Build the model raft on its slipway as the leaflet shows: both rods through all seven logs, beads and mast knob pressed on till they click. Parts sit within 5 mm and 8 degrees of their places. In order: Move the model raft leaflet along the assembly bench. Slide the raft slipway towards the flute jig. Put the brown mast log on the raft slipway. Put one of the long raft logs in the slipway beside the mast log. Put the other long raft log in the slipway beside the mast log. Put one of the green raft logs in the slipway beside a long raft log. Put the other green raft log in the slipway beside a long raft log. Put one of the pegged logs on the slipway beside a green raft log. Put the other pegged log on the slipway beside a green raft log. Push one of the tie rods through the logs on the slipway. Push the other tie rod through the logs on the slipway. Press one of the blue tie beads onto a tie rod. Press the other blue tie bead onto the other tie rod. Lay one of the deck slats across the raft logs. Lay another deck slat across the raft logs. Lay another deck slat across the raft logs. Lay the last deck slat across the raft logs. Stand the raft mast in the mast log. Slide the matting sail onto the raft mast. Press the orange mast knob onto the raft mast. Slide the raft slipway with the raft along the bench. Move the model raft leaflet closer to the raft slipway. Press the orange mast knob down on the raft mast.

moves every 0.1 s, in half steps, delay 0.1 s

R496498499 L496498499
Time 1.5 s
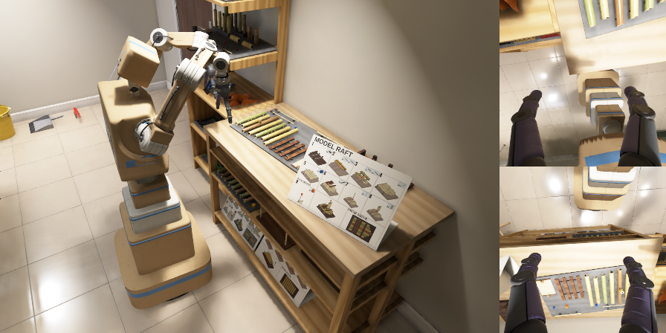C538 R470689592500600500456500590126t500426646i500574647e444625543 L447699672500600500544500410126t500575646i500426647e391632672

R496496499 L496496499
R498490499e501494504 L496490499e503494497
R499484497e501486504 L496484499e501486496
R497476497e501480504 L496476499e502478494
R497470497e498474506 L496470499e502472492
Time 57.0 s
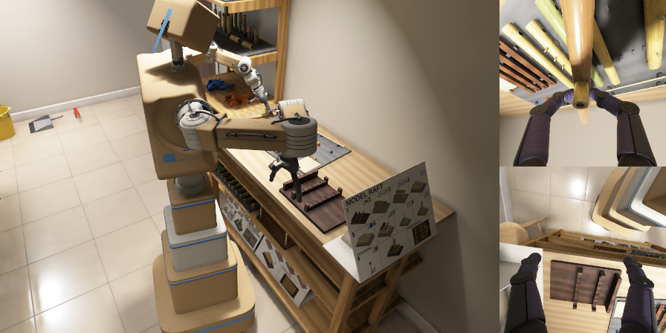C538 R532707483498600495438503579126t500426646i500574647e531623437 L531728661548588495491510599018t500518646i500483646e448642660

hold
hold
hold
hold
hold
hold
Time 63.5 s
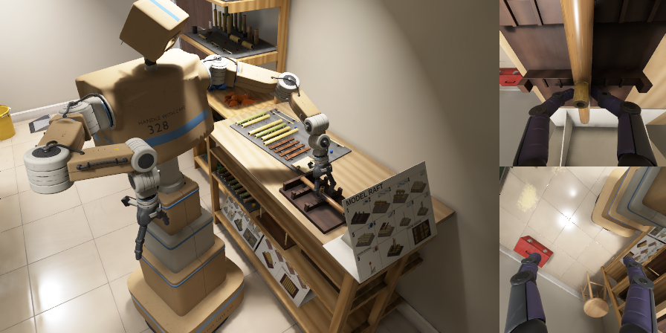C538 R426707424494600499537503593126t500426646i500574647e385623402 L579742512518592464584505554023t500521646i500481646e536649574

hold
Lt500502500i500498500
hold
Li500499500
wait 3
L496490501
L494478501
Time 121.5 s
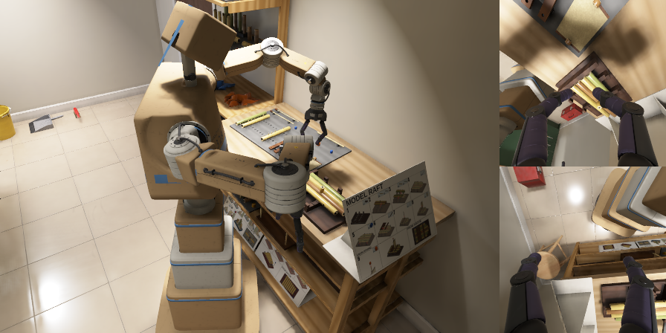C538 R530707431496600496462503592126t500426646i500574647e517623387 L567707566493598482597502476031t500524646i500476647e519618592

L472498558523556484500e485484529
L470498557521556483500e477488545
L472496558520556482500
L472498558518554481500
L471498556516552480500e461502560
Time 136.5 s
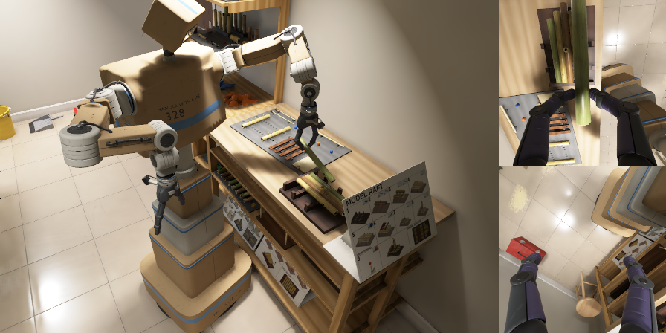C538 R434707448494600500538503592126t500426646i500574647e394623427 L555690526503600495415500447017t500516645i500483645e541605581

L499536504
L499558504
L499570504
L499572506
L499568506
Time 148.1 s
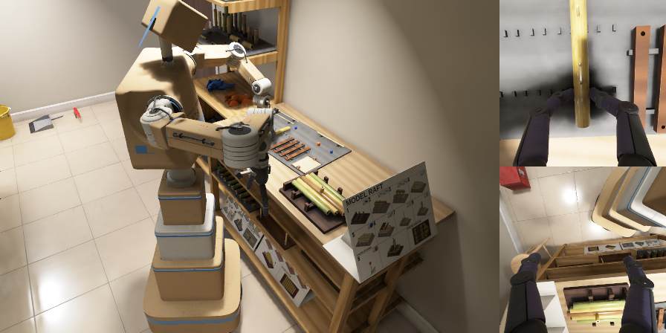C538 R506707469496600496462503592126t500426646i500574647e492623425 L526750644521596516561500421017t500516645i500482646e479645656

L498442499
L498428499
L499418497
L498428499
L498446499
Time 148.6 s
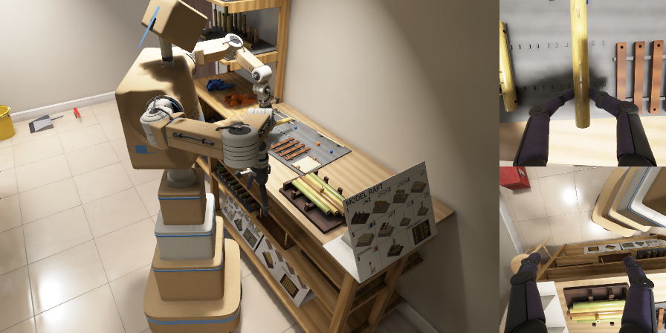C538 R506707469496600496462503592126t500426646i500574647e492623425 L527733644522596516561499421017t500516645i500482646e476636660

L498470499
L498488499
hold
hold
L498490499499514504500
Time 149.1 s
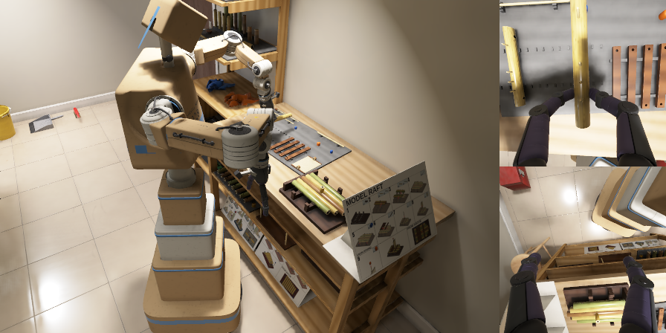C538 R506707469496600496462503592126t500426646i500574647e492623425 L527728644521596516561500421017t500516645i500482646e475633661

L498482499497528508500e501482498
L501474498498542511500e501476498
L504468498497554512500
L504466498497560515500
L505466496497562515500
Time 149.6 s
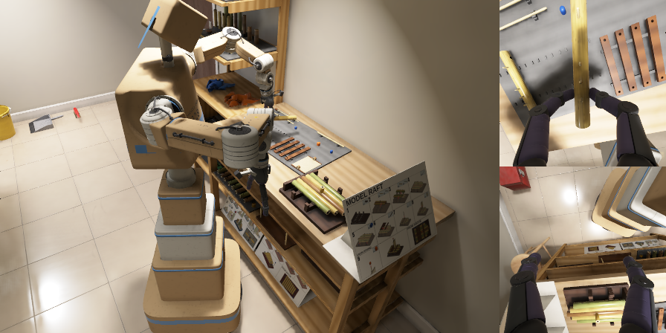C538 R506707469496600496462503592126t500426646i500574647e492623425 L527722643516598507530502405017t500516645i500482646e475628662

L505466496495560514500
L504468498495556514500
L502474497498544511500
L502482497500530507500
L498488499499516504500
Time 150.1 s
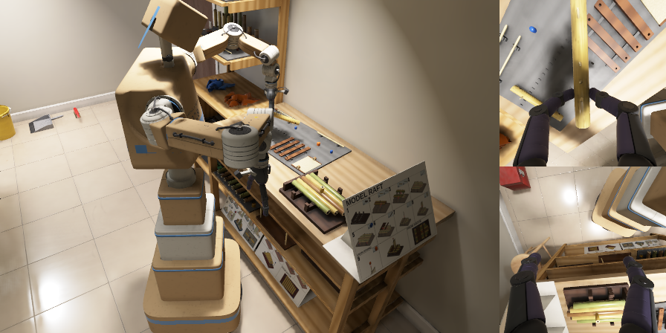C538 R506707469496600496462503592126t500426646i500574647e492623425 L529715642506600499482500402017t500516645i500482646e477623659

hold
hold
hold
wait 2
B500500492
B500500477
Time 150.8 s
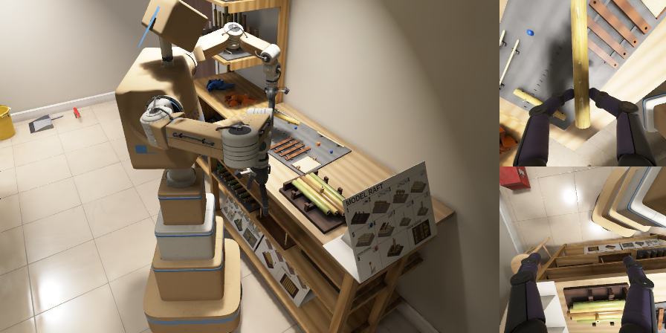C538 R506707469496600496462503592126t500426646i500574647e492623425 L529715642504600498477499403017t500516645i500482646e478622658

B501500460
B501500446
B501501437
B501501431
B501500432
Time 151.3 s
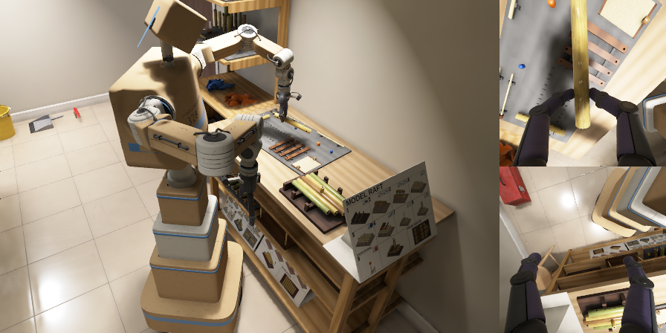C538 R493707455496600496479503598126t500426646i500574647e468623413 L547715622504600497460499408017t500516645i500482646e503622644

B501500436
B501500446
B501500458
B500500474
L498498501 B500500487
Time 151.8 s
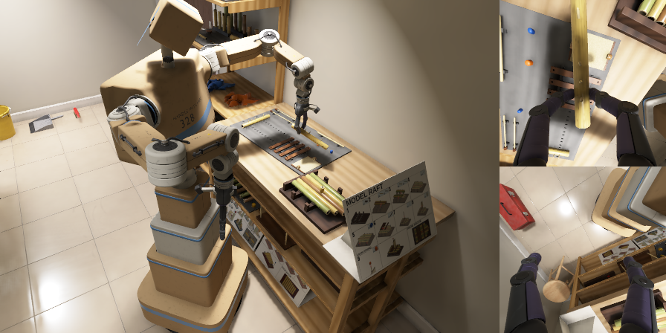C538 R477707444495600497498503600126t500426646i500574647e448623408 L561715597503600497443499418017t500516645i500482646e520622630

B501502487
B502504474
B503506458
B504507446
B505508437
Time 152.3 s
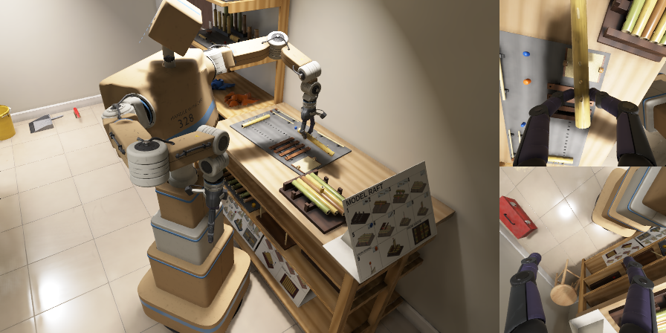C538 R468707440495600498510503600126t500426646i500574647e433623408 L569715583503600496434499425017t500516645i500482646e534623618

B505509432
B505509432
B505508437
B504506447
B503505461
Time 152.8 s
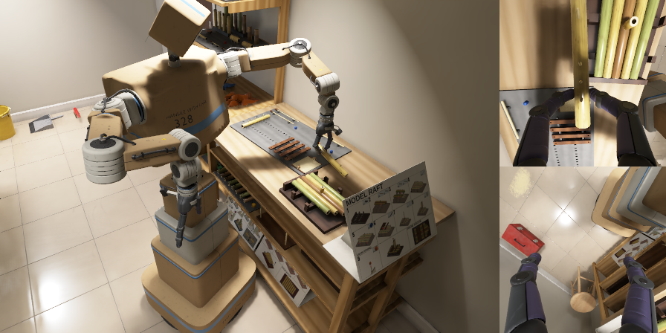C538 R448707436494600499533503594126t500426646i500574647e407623412 L581715550502600496418499442017t500516645i500482646e554622593

B501503479
hold
hold
hold
hold
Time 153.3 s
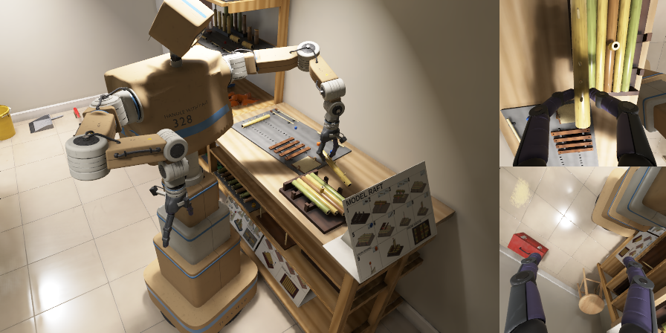C538 R443707436494600499538503592126t500426646i500574647e403623414 L582715543502600496415499447017t500516645i500482646e557622589

L496520501493500495500 B500500500
L492542501486500490500
L491554504484498489500
L491558504484498489500
L492552503488500492500
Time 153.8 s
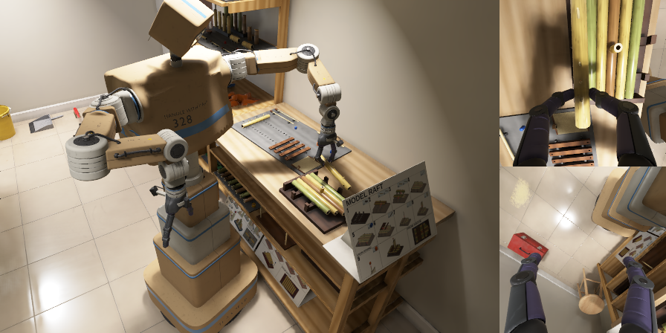C538 R443707436494600499538503592126t500426646i500574647e403623414 L581724542508599487416500446017t500516645i500482646e557629597

L494546501
L496540501498500498500
L498536500
L498526502
L496514501
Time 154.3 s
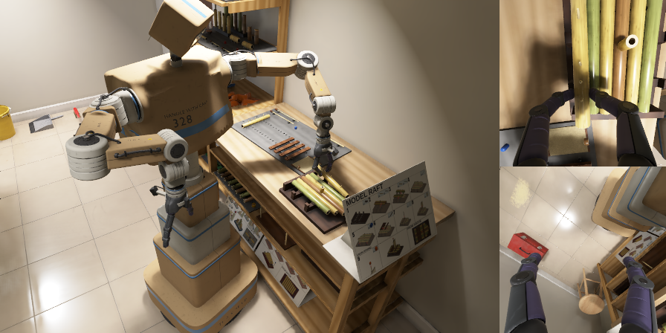C538 R444707436494600499538503592126t500426646i500574647e403623414 L581737542510598483416500446017t500516645i500482646e557635596

L498504500
hold
hold
L498498500
hold
hold
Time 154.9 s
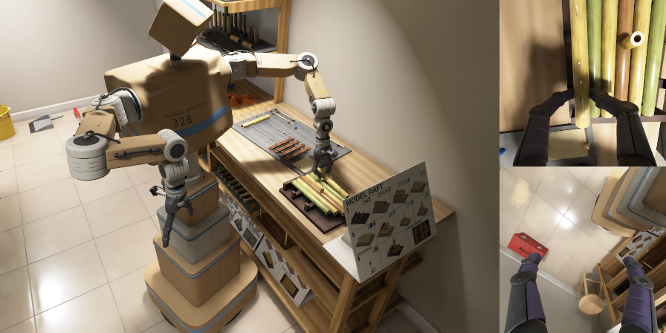C538 R443707436494600499538503592126t500426646i500574647e403623414 L581738542510598483416499446017t500515645i500482646e557636596

hold
L498496500
hold
hold
hold
Lt500473485i500541476
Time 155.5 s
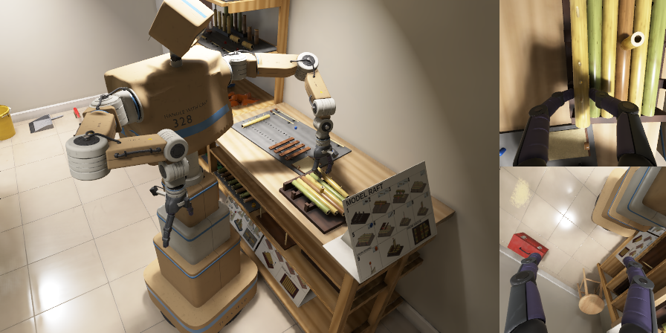C538 R444707436494600499538503592126t500426646i500574647e403623414 L581737542510598483416500446017t500515645i500482646e557636596

Lt500486494i500522491
Lt500501500i500500501
Lt500502500i500498500
Lt500504500i500497499
Li500498499
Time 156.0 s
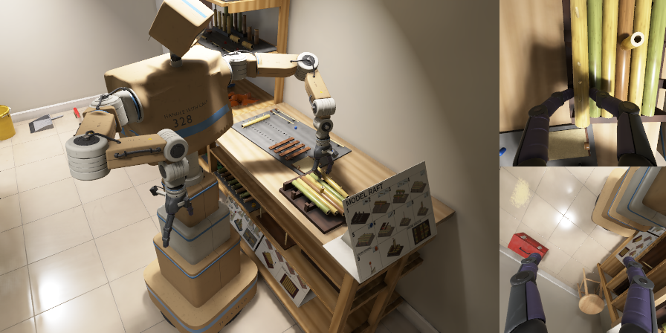C538 R444707436494600499538503592126t500426646i500574647e403623414 L581737542511598483416500446022t500517645i500479647e557636596

hold
Lt500502500
hold
hold
hold
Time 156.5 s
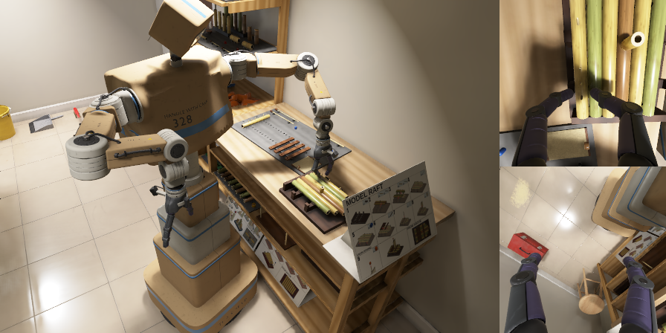C538 R444707436494600499538503592126t500426646i500574647e403623414 L581737542511598483416500446026t500520645i500478646e557636596

hold
Lt500501501
L496490501
L496480501
L498468500t500501500
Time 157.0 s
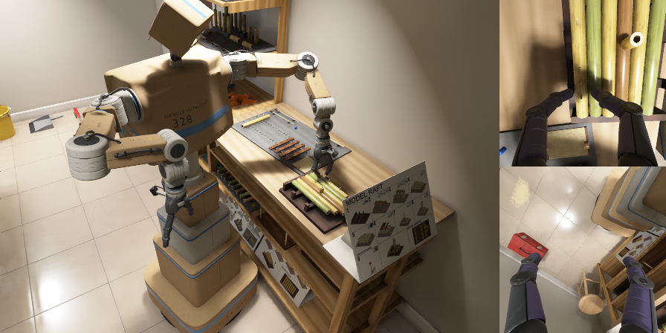C538 R444707436494600499538503592126t500426646i500574647e403623414 L581736542511598483416500446027t500521645i500478646e557635597

L498460502t500502500
L498442502i500499501
L496422501t500502501
L500404502500496500500
L503392504500488498500
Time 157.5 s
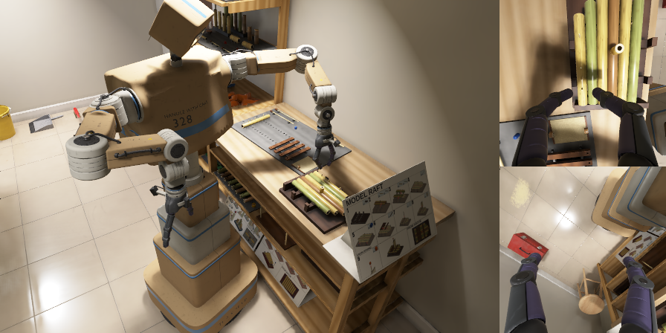C538 R444707436494600499538503592126t500426646i500574647e403623414 L581719543511598482416500445030t500524646i500477647e556627602

L512416508500470498500
L525454514500452498500
L532482517497442496500
L532494517497440494500
L523496514497450494500
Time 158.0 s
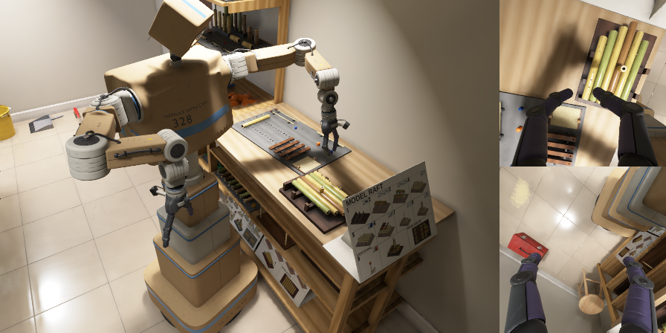C538 R444707436494600499538503592126t500426646i500574647e403623414 L588707546521597487446500416031t500524646i500477647e555623603

L516496509499464496500
L509498506500478498500
hold
hold
hold
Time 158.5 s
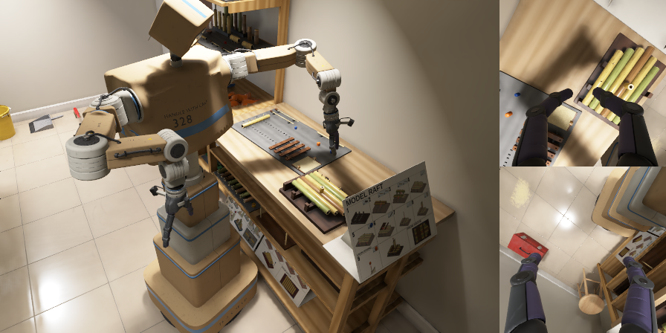C538 R444707436494600499538503592126t500426646i500574647e403623414 L591707548524596490462500407031t500524646i500477647e555624602

hold
B500500501
B499499509
B498498522
L496496503 B498496536
B497494549
B496493560
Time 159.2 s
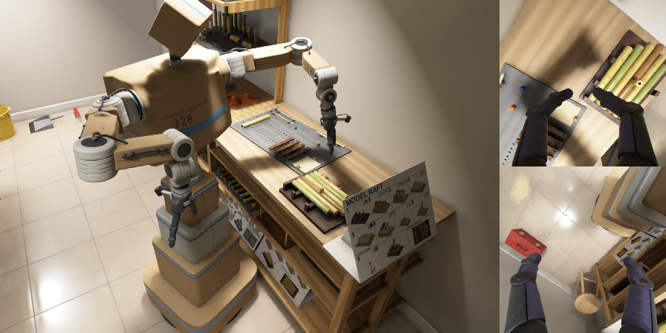C538 R449707436494600499532503595126t500426646i500574647e409623412 L589707557525596492468500405031t500524646i500477647e550623609

B496493568
B496492572
B495492574
B495492573
B496492568
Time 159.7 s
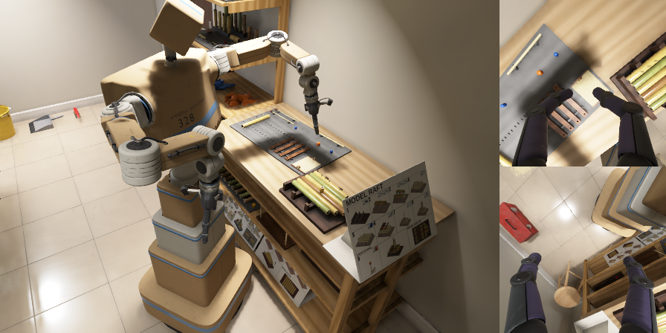C538 R472707443495600498505503600126t500426646i500574647e444623409 L573707598526596499495500400031t500524646i500477647e518624640

B496494557
B497495548
B498496535
B499498520
B499499509
